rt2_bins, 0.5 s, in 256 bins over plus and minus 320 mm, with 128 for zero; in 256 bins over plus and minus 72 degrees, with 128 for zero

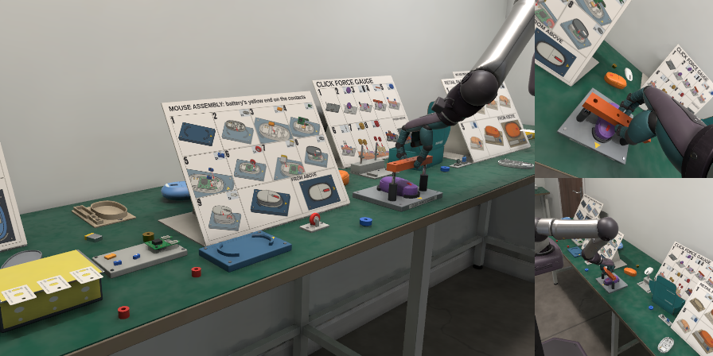R 456 4 903, 15 1 -99, 99 1 15, 20, tips 15 29 124, 24 64 125, 6 65 125, -10 43 56, -22 42 51. Base. Camera -227 1056 1187, 73 -63 -27, -65 -76 1

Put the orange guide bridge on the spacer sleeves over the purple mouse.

0 128 128 125 127 128 128 240 128 128 128 128 128 128 128 128 128 128 128 128 128 128 128 128 128 128
